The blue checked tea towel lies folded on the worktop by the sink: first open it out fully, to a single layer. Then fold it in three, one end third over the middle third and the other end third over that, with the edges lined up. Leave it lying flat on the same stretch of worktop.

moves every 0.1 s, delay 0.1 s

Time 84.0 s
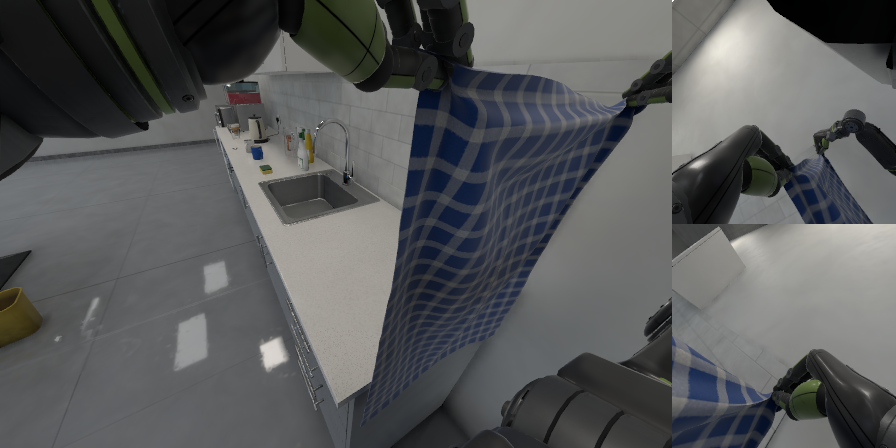C533 R604509337520558579514419556000t519543624i522553627m506544624r487547622l473549609e617571287 L514502290577547544459588477000t512456623i522450626m504450627r488453622l472451610e396511239 E472533

hold
hold
hold
hold
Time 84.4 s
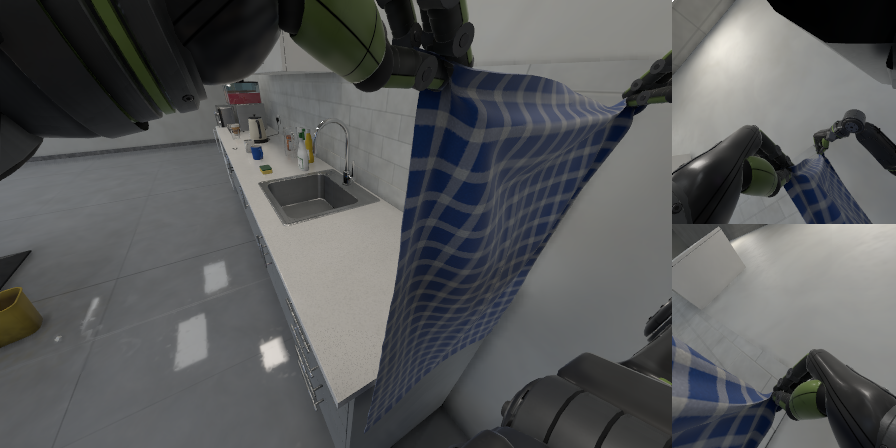C533 R604509337520558579514419556000t519543624i522553627m506544624r487547622l473549609e617571287 L514502290577547544459588477000t512456623i522450626m504450627r488453622l472451610e396511239 E472533

hold
hold
hold
hold
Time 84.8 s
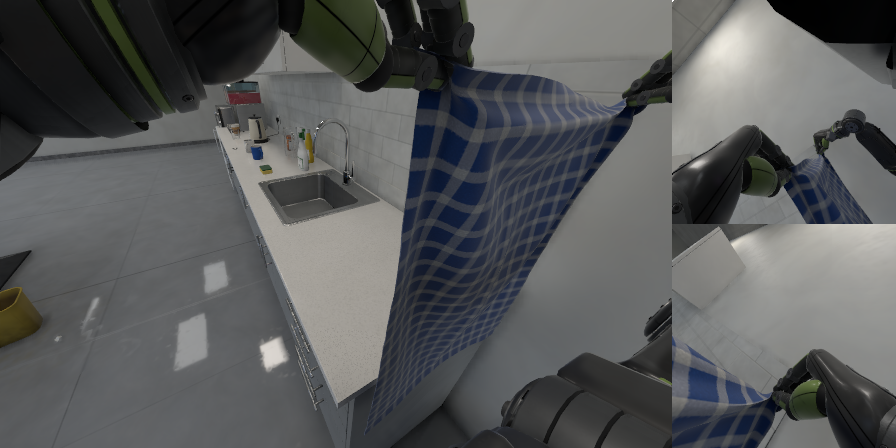C533 R604509337520558579514419556000t519543624i522553627m506544624r487547622l473549609e617571287 L514502290577547544459588477000t512456623i522450626m504450627r488453622l472451610e396511239 E472533

hold
hold
hold
hold
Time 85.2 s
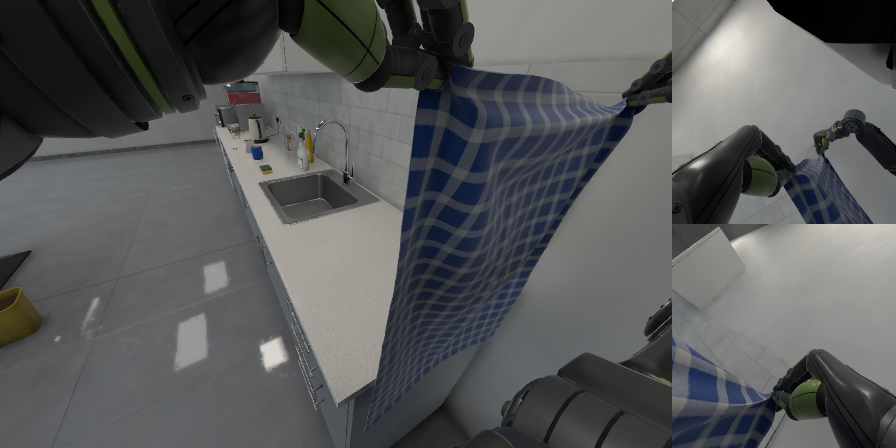C533 R604509337520558579514419556000t519543624i522553627m506544624r487547622l473549609e617571287 L514502290577547544459588477000t512456623i522450626m504450627r488453622l472451610e396511239 E472533

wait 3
Re499503502
Re497504507
hold
Re496502508
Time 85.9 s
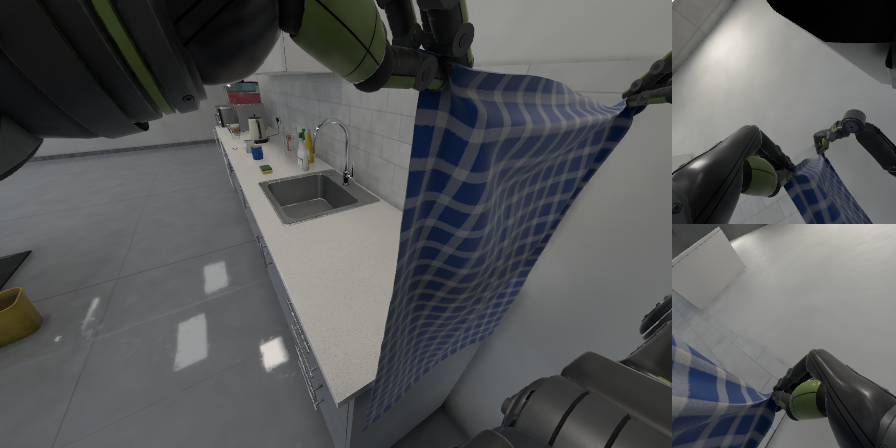C533 R604509337520558579514419556000t519543624i522553627m506544624r487547622l473549609e616571289 L515502290577547544459588477000t512456623i522450626m504450627r488453622l472451610e396511239 E472533

hold
Re496503508
Re495502509
Re495502509
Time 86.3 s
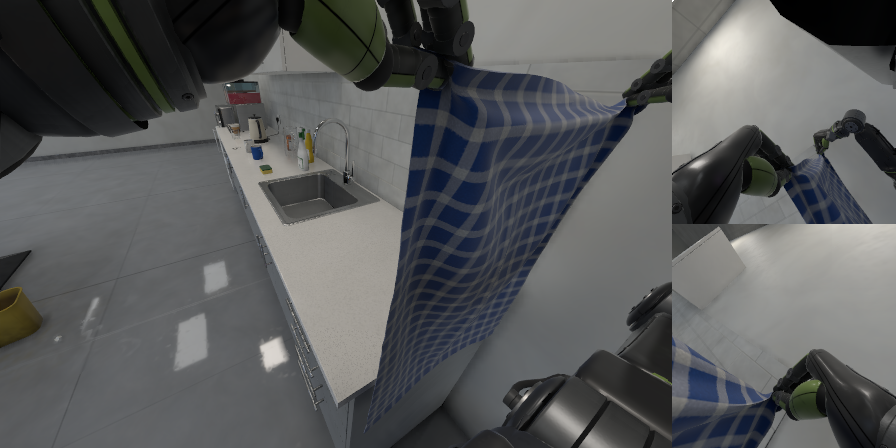C533 R604509337520558579514419556000t519543624i522553627m506544624r487547622l473549609e615571292 L515502290577547544459588477000t512456623i522450626m504450627r488453622l472451610e397511238 E472533

hold
R500500500e495503508
Re494503510
Re494503510
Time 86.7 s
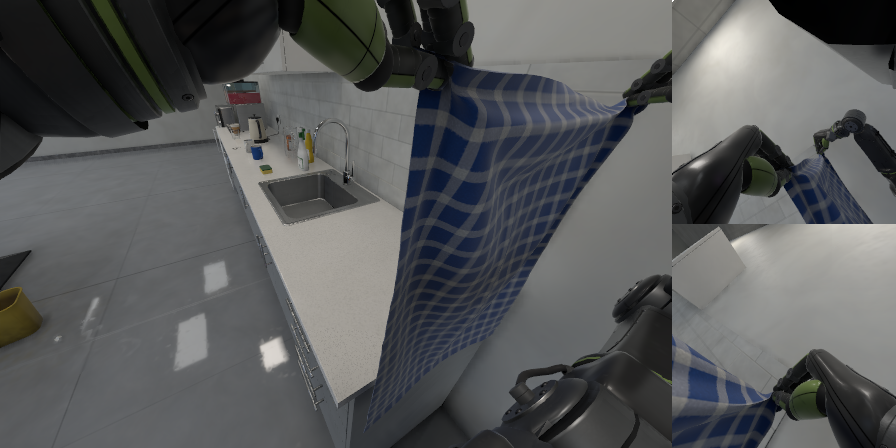C533 R604509337520558579514419556000t519543624i522553627m506544624r487547622l473549609e613571295 L514502290577547544459588477000t512456623i522450626m504450627r488453622l472451610e397511239 E472533

Re494501509
R497500502 L497499502
R492501510501500499500 L493500510499499500500
R486501521 L487501521499496500500
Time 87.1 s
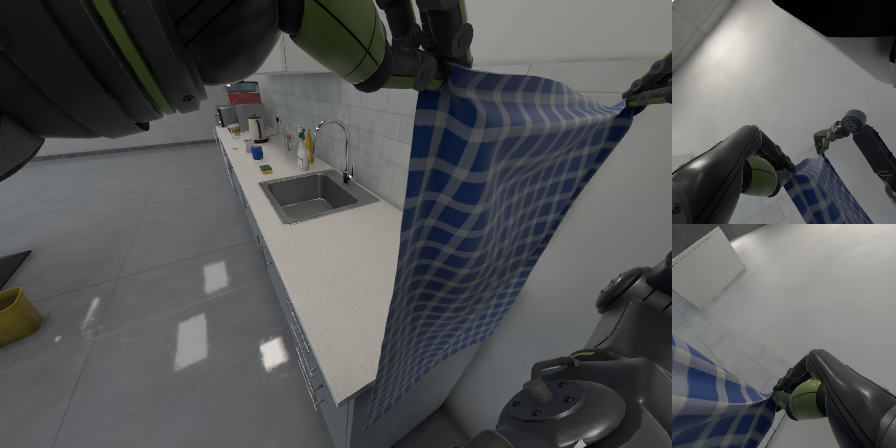C533 R604509338520558579514419556000t519543624i522553627m506544624r487547622l473549609e611571298 L514502291577547544459588477000t512456623i522450626m504450627r488453622l472451610e396511239 E472533

R481502533501498500500 L480502533500492500500
R478505541501496500500 L476504540500489500500e500501501
R477509542501496500500e494512506 L475508542500488500500e501502503
R478513541500497500500e493513507 L476512542500488500500
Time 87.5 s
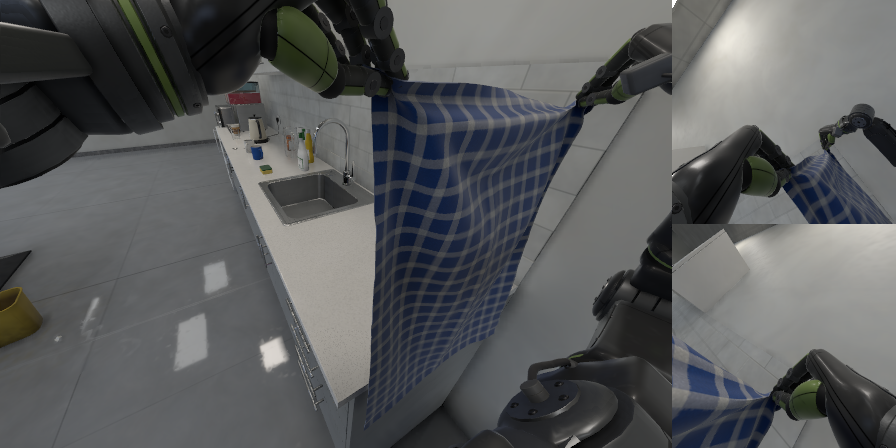C533 R597510351518557580512418556000t519543624i522553627m506544624r487547622l473549609e610573299 L507504304571547552462588472000t512456623i522450626m504450627r488453622l472451610e396513240 E472533

R479516539501497500500e494513504 L477516541500488500500
R479519538501497500500 L478519539500488500500
R480524536501497500500 L479525536500488500500
R482527533501497500500 L480527534501489500500
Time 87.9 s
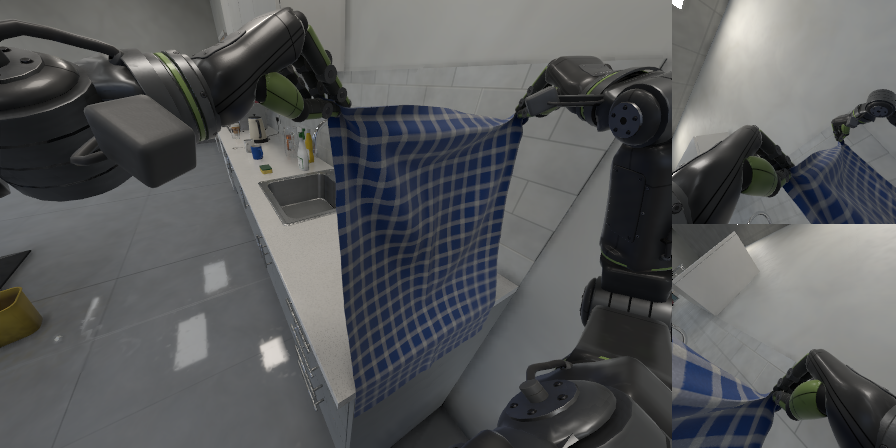C533 R587518369514558581509418557000t519543624i522553627m506544624r487547622l473549609e608578300 L498512322561548563467588465000t512456623i522450626m504450627r488453622l472451610e395517244 E472533

R483529532501497500500 L481530533501490500500
R483530532501497500500 L481530532500490500500e500521517
R483530532500497500500 L481530532500490500500e502520516
R483530531 L482531531500490500500
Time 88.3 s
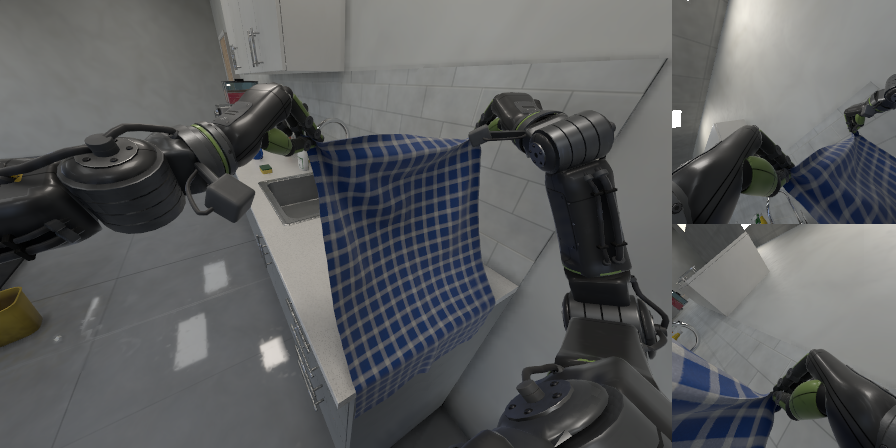C533 R579531384510557581507418557000t519543624i522553627m506544624r487547622l473549609e605586301 L489525338551547572473588461000t512456623i522450626m504450627r488453622l472451610e394527252 E472533

R484531530501498500500 L483533530500490500500
R484533529501497500500 L483534529500491500500
R484534529501497500500 L483535529500491500500e505529516
R484533529501498500500 L483534530501491500500e507527515
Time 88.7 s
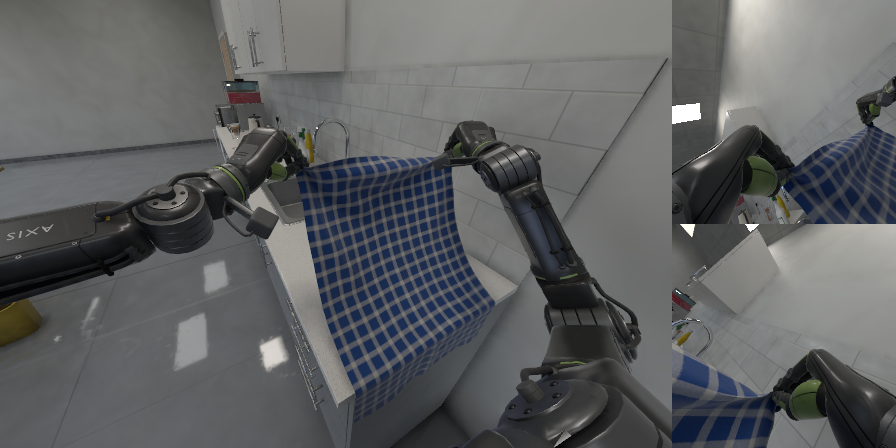C533 R572546398507557582504418557000t519543624i522553627m506544624r487547622l473549609e602591302 L481540353540548578479588457000t512456623i522450626m504450627r488453622l472451610e395540259 E472533

R485533529500498500500 L484533529501491500500
R485533529500497500500 L483534529500491500500
R484534529501497500500 L483535529500491500500
R484533529501498500500 L483534529500490500500e514528513
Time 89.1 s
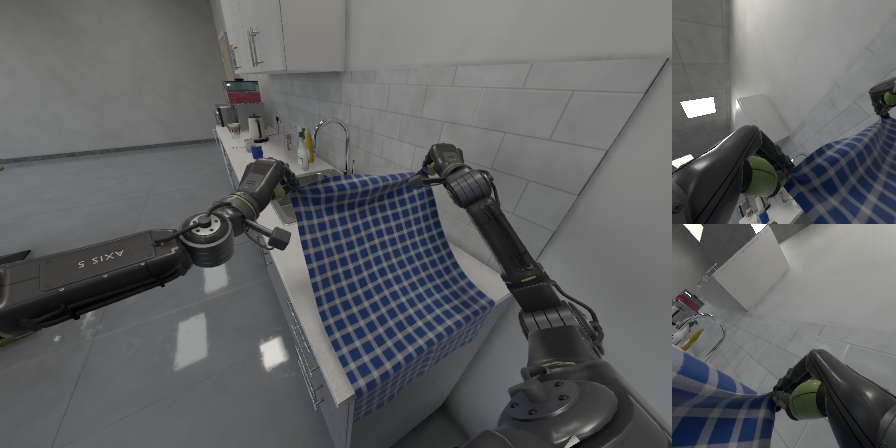C533 R565562412504558582502418558000t519543624i522553627m506544624r487547622l473549609e595598305 L474556367529547583484588455000t512456623i522450626m504450627r488453622l472451610e398552265 E472533

R484531530501498500500e486509506 L482532531500490500500e518525513
R483529532501497500500e472509513 L482530532501490500500e521526514
R484527532500497500500 L482529532501490500500e523525513
R482530533500498500500 L481531533500490500500e527526513
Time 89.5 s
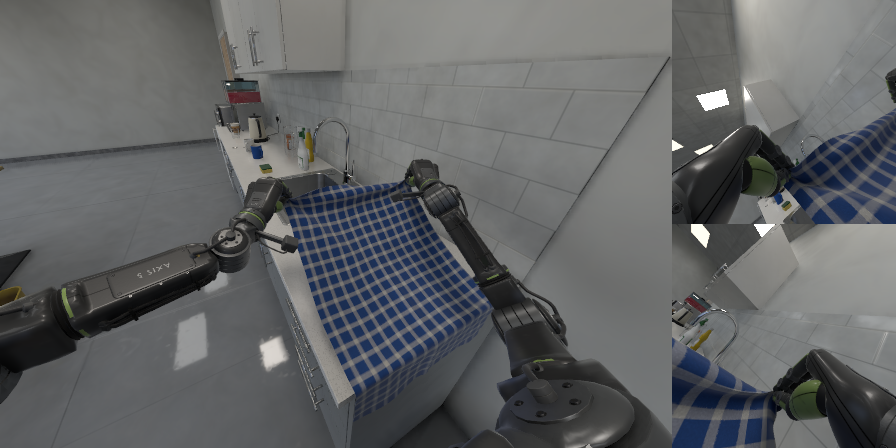C533 R558576426501557582500418557000t519543624i522553627m506544624r487547622l473549609e585603309 L466571381517547586491588454000t512455623i522450626m504449627r488453622l472451610e405564271 E472533

R483529532501498500500 L481530534500492500500e531525513
R484526530 L483525531501495499500e533521513
R486517525 L485516525
R489508518 L488508518500499500500
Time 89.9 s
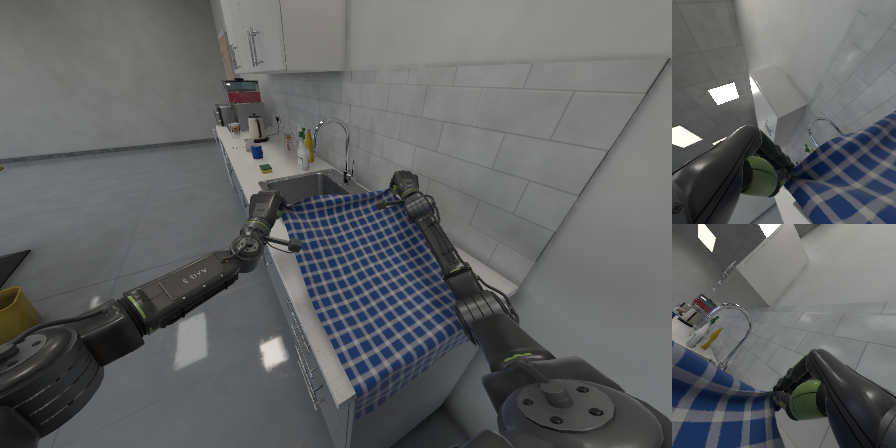C533 R550590440498557582498418557000t519543624i522553627m506544624r487547622l473549609e571604316 L458585396507547588496588453000t512455623i522450626m504449627r488453622l472451610e417575275 E472533

R492502511 L491503511500499500500
R496500506 L494499505
hold
hold
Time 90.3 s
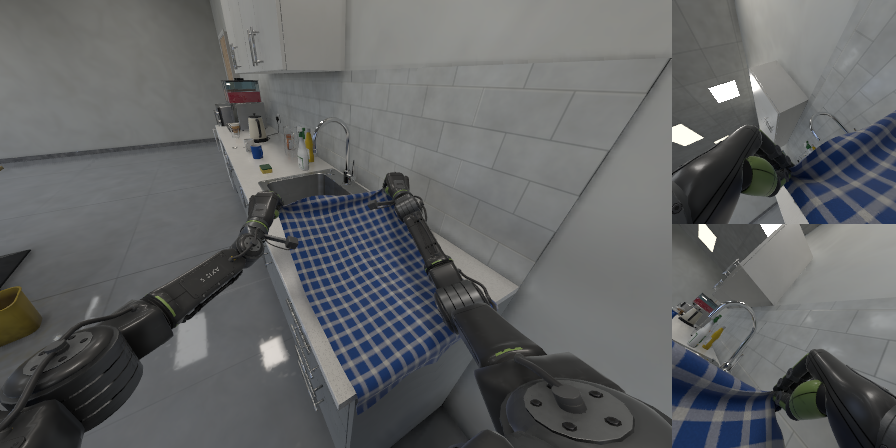C533 R546593447498557582498418557000t519543624i522553627m506544624r487547622l473549609e563602320 L455588403506547588496588453000t512455623i522450626m504449627r488453622l472451610e425577278 E472533

R500498498500500500500
hold
hold
hold
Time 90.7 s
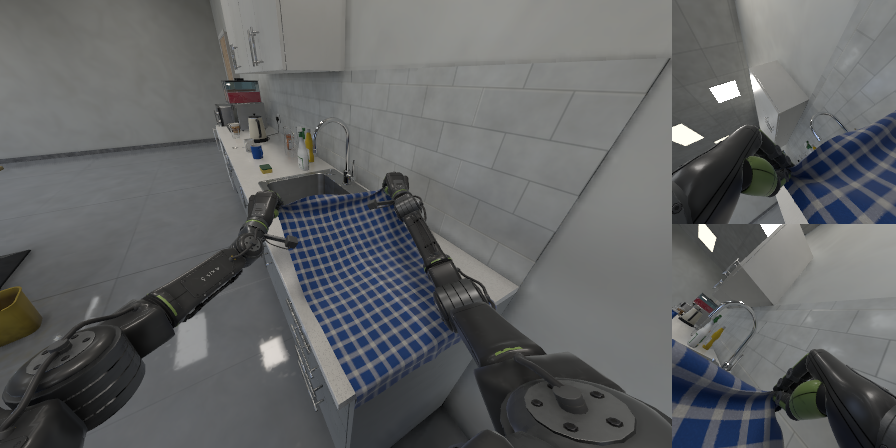C533 R546593447498557582498418557000t519543624i522553627m506544624r487547622l473549609e563601321 L454588403506547588497588453000t512455623i522450626m504449627r488453622l472451610e425577278 E472533

hold
hold
hold
hold
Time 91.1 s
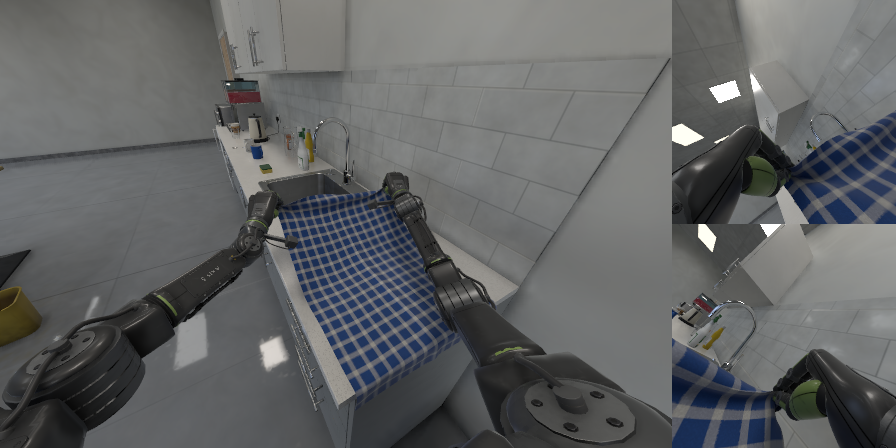C533 R546593447498557582498418557000t519543624i522553627m506544624r487547622l473549609e563601321 L454588403506547588497588453000t512455623i522450626m504449627r488453622l472451610e425577278 E472533

R500498498
hold
hold
R500491497 L500490498
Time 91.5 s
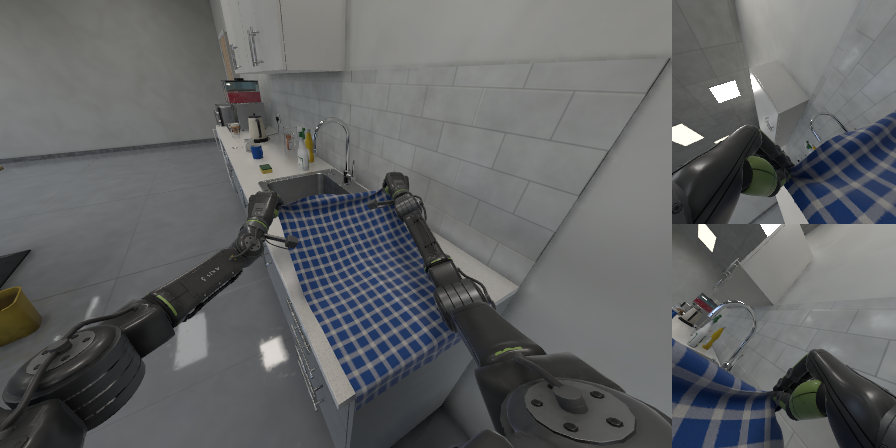C533 R546593447498557582498418557000t519543624i522553627m506544624r487547622l473549609e563601321 L454588403506547588497588453000t512455623i522450626m504449627r488453622l472451610e425577278 E472533

R499483496500500500500 L501481498
R499478497 L501477497
R499480497 L500480496
R499484498 L499484497
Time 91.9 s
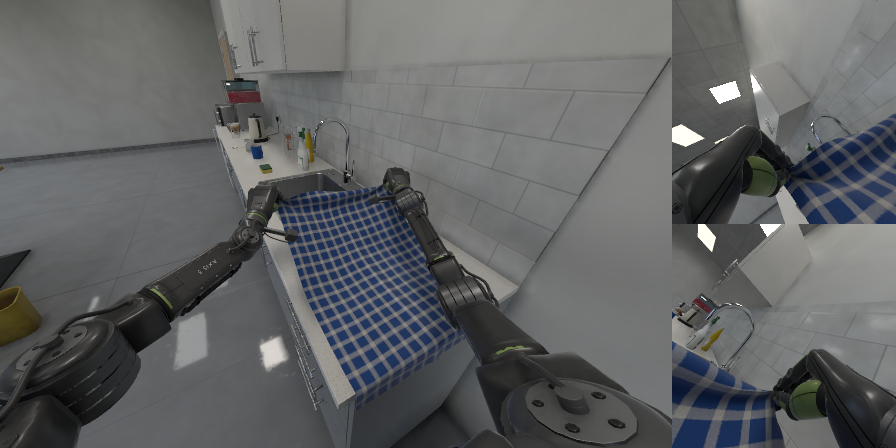C533 R546587447498557582498418557000t519543624i522553627m506544624r487547622l473549609e565599321 L455582403506547588497588453000t512455623i522450626m504449627r488453622l472451610e424574278 E472533

R499488498 L499488498
R500493498 L500493498
L500496497
hold
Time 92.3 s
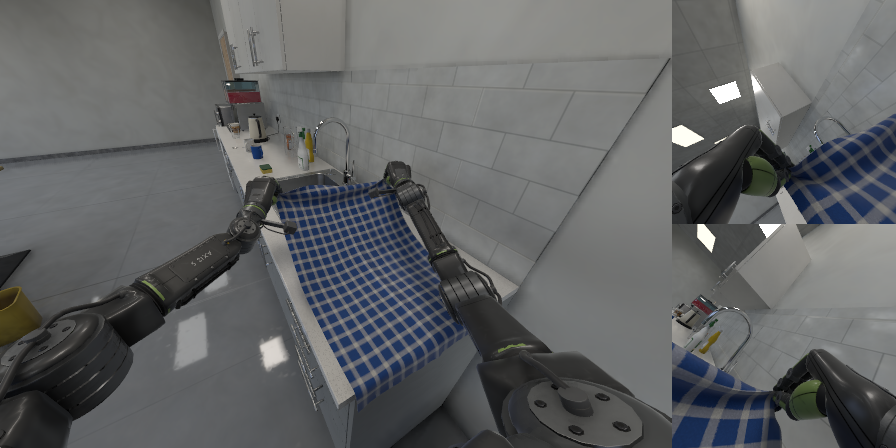C533 R546583446498557582498418557000t519543624i522553627m506544624r487547622l473549609e566597322 L455578403506547588497588453000t512455623i522450626m504449627r488453622l472451610e423571278 E472533

R499498498
hold
hold
L500498496
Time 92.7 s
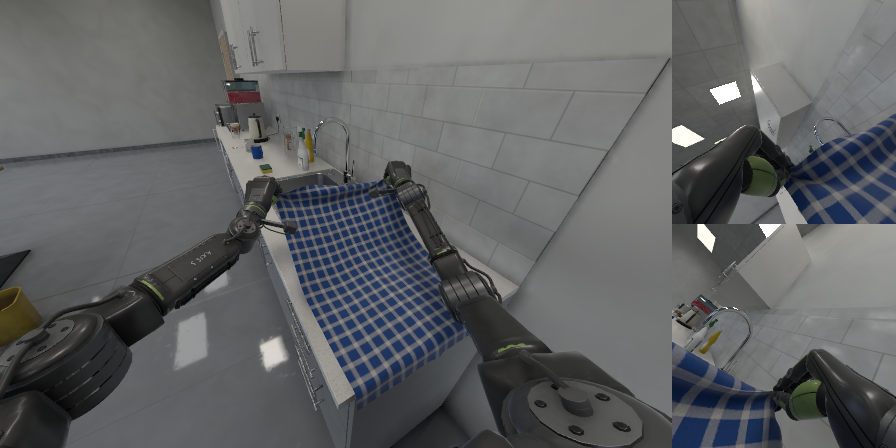C533 R546583446498557582498418557000t519543624i522553627m506544624r487547622l473549609e566597322 L455578403506547588497588453000t512455623i522450626m504449627r488453622l472451610e423571278 E472533

R500497496 L500498495
L500497495
hold
hold
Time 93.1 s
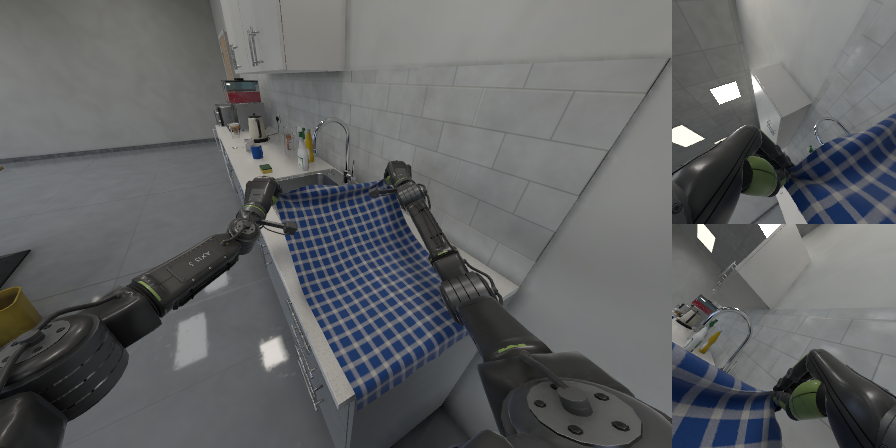C533 R546582446498557582498418557000t519543624i522553627m506544624r487547622l473549609e566598322 L455577402506547588497588453000t512455623i522450626m504449627r488453622l472451610e422571278 E472533

hold
hold
hold
hold
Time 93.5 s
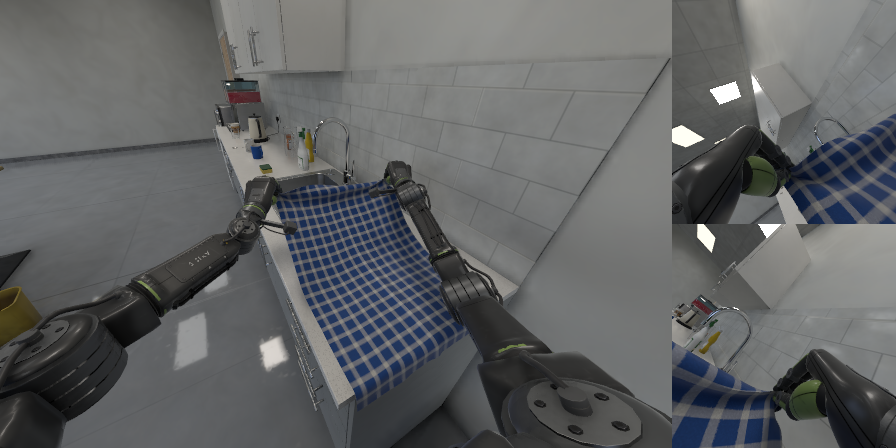C533 R546582446498557582498418557000t519543624i522553627m506544624r487547622l473549609e566597322 L455577402506547588497588453000t512455623i522450626m504449627r488453622l472451610e422571278 E472533

hold
R497496501500499500500 L498496501
R495493505 L496493504501500500500
R495492506 L496492505
R495494504 L496494503
